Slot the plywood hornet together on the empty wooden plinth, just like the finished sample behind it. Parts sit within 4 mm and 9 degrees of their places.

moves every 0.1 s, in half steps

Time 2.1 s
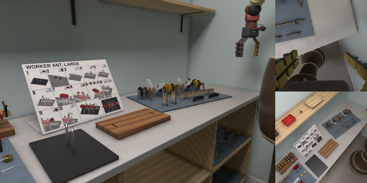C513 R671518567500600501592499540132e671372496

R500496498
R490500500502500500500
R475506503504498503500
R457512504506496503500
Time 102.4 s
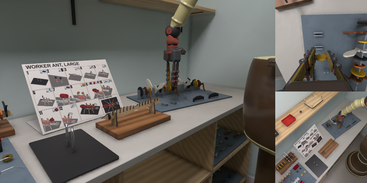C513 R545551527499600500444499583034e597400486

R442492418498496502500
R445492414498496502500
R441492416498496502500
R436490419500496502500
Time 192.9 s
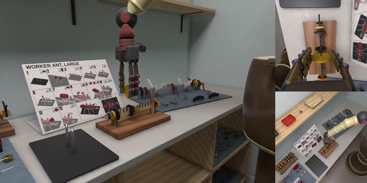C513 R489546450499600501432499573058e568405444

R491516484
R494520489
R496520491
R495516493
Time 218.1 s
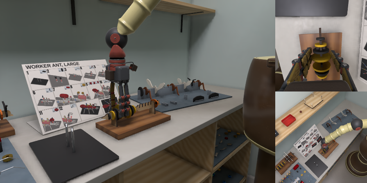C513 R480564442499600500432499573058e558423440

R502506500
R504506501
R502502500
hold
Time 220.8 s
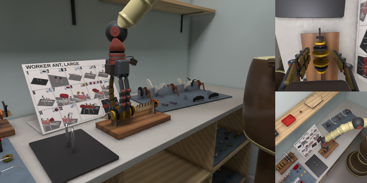C513 R480557443498600500432499573070e560419440

R506438511500506500460
R510442532500514500460
R518454556500522498460
R526472576500528498500
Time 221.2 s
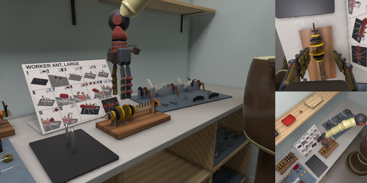C513 R482546451498600500441499581068e564411444

R529486585500534500500
R533494585500536500460
R529492585500538500500
R531492587502536498500
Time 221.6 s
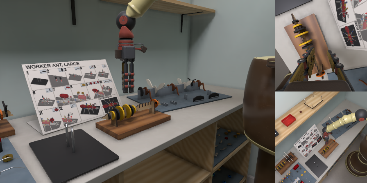C513 R488545469498600499464500593035e567408453

R534496592502536498500
R533496594502536500500
R533498594500538500500
R534496592500536500500
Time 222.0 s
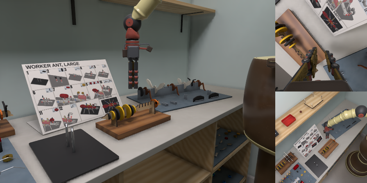C513 R494546488499600500490500599025e570407463

R536496590502536500500
R534492588502536500500
R533490585502536498500
R527492582500536498500
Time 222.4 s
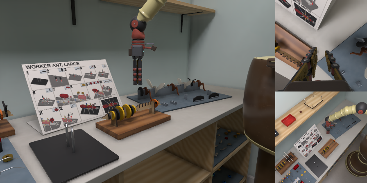C513 R501545507499600501515500599025e574407473

R522494579500538500500
R516496576502538500500
R511496571502536500500
R510498567502536500500
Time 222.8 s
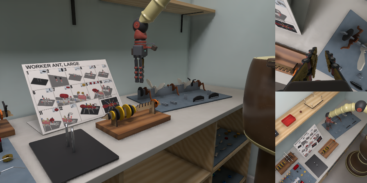C513 R503545523499600500541500591025e576410481

R509498563502536500500
R507500560500536500500
R503502558500536500500
R505502560502536500500
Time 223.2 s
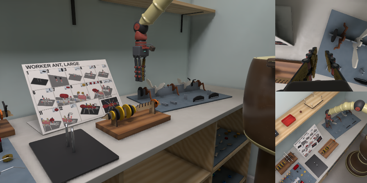C513 R504546535500600500563500577025e576414488

R505500560502536500500
R503498560502536500500
R504504556500536500500
R502508543500526500500
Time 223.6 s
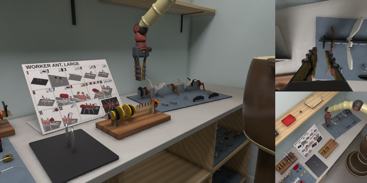C513 R504547548500600500581499559025e576419495

R501512527502516500500
R499516514502508500500
R500514510502504502500
R502516509
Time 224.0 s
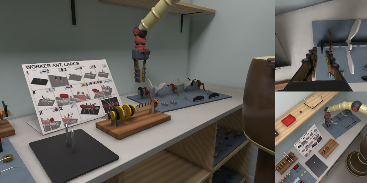C513 R503551552500600501584499554025e575424498

R503516505
R504514503500500500500
R502508502
R504504503
